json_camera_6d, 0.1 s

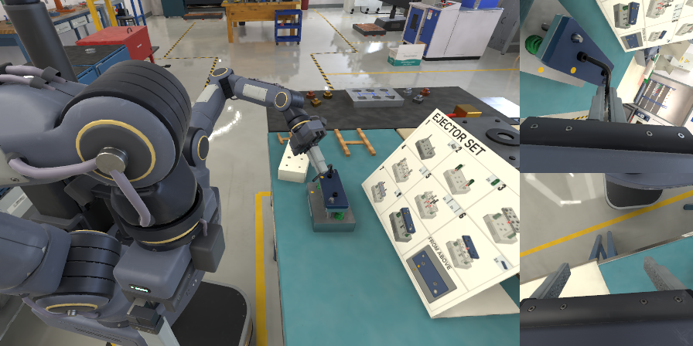R -80 141 323, 2 79 62, 22 -61 76, 110. L 165 -10 729, 36 89 -28, 36 -41 -84, 5. Base. Camera 589, -2 -79 -62
{"right": {"position": [-0.080, 0.141, 0.323], "rotation": [-0.974, -0.122, 0.189, 0.224, -0.605, 0.764], "gripper": 0.110}, "left": {"position": [0.165, -0.010, 0.729], "rotation": [0.862, -0.205, 0.464, 0.355, -0.409, -0.841], "gripper": 0.005}, "base": [0.000, 0.000, 0.000]}

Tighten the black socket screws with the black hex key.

{"right": {"position": [-0.080, 0.141, 0.323], "rotation": [-0.974, -0.122, 0.189, 0.224, -0.606, 0.763], "gripper": 0.110}, "left": {"position": [0.165, -0.011, 0.730], "rotation": [0.908, -0.153, 0.389, 0.335, -0.291, -0.896], "gripper": 0.000}, "base": [0.000, 0.000, 0.000]}
